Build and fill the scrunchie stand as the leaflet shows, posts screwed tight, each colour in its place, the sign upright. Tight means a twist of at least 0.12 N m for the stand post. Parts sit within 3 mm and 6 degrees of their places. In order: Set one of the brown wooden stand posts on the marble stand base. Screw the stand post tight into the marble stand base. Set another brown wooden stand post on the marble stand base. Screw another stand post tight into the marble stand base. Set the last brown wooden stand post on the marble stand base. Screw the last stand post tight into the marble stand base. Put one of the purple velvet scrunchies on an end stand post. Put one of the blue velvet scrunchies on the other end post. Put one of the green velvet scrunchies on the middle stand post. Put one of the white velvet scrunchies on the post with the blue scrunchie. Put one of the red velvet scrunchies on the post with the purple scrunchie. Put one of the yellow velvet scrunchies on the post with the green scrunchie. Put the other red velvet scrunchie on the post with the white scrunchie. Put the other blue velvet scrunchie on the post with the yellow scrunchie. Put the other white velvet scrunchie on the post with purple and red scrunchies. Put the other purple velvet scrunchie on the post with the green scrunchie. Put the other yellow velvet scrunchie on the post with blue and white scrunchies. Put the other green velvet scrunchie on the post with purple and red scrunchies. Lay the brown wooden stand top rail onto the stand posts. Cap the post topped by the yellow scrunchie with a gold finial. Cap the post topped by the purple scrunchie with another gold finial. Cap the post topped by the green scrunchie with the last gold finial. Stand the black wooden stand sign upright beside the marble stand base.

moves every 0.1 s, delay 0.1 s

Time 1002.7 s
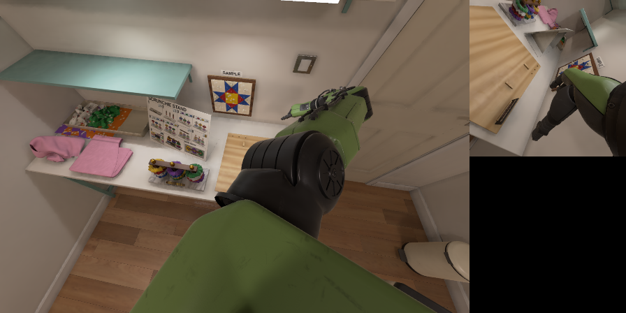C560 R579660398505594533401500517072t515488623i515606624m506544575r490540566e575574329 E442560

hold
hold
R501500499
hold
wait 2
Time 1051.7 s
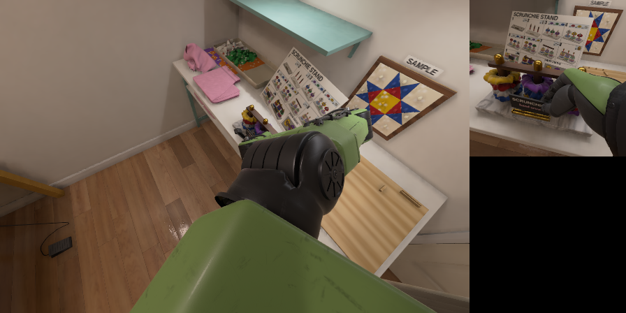C560 R526646354485587547589490545000t516539624i523552626m506553625r489543556e579583319 E442560

hold
hold
hold
hold
R499502500e500501502
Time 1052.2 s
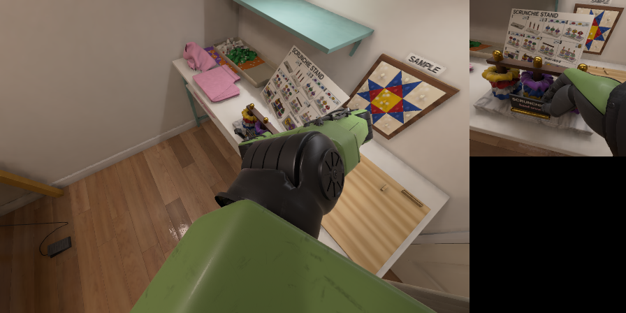C560 R526647354485587547589490545000t516539624i523552626m506553625r489543556e579584319 E442560

R499505500
R500506500e500506501
R501505500t502521491i497487494m499492496
hold
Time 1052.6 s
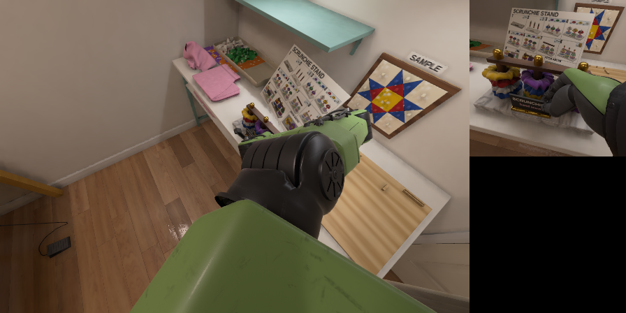C560 R526646354485587548589490545000t518539624i524552626m506553625r489543556e579583320 E442560

hold
R500501500
Rt500519492
hold
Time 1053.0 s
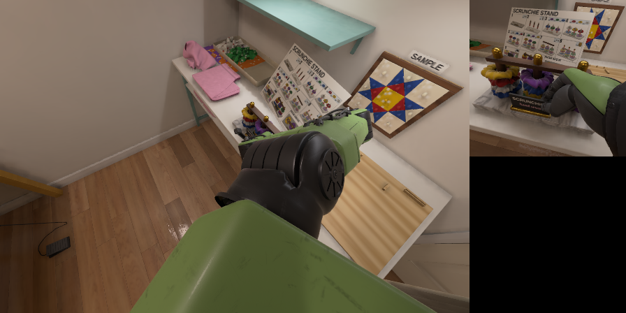C560 R526646354485587547589490545000t517540623i524551626m506553625r489543556e579583319 E442560

R500500501
R500498501
R500497500e500495501
R500498500
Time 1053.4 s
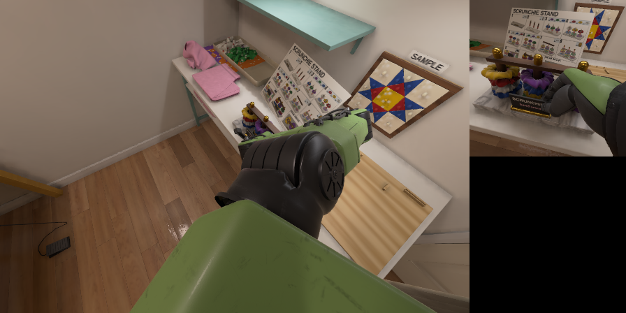C560 R526646354486587548589490545000t517540623i524551626m506553625r489543556e578583319 E442560

hold
hold
hold
R500500500500499500500
R500499499t499519492
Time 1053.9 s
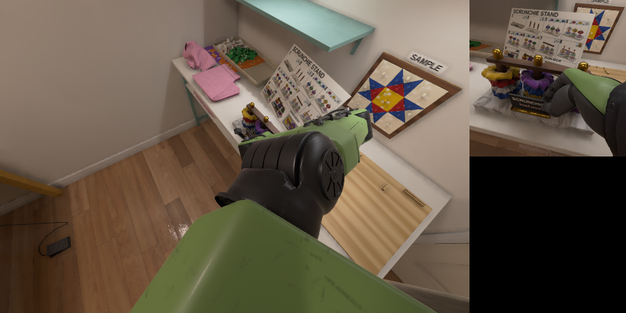C560 R526646354485587547589490545000t517540623i524551626m506553625r489543556e578583319 E442560

R500499499500499501500
hold
hold
hold
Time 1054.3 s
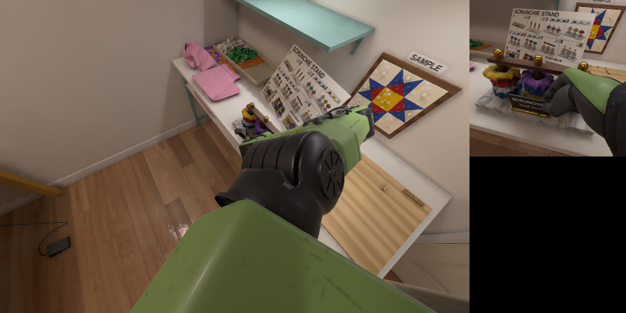C560 R526646354484587547588491547000t516540623i524551625m506553625r489543556e579582320 E442560

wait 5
R499502500
R499504500e500504499
R500504500
Rt498519492
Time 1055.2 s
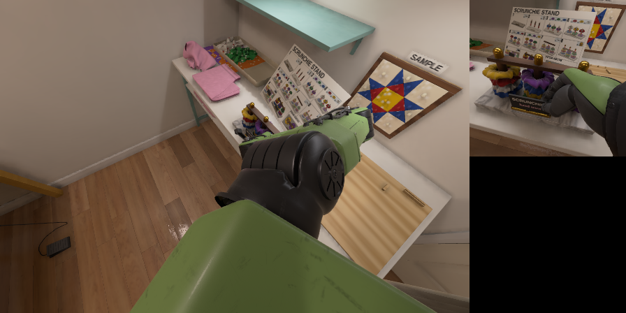C560 R526646354484587547588491546000t517540623i524551625m506553625r489543556e579583320 E442560

hold
hold
R501502500
R501502500500500501500
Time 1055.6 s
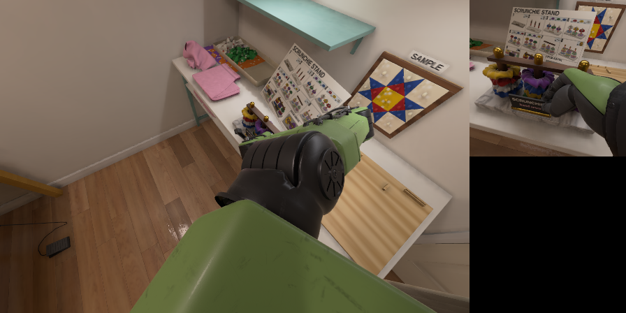C560 R526646354484587547588491546000t516540623i524551625m506553625r489543556e579582320 E442560

R502502500
R502502500501501501500
hold
R501502499500501501500
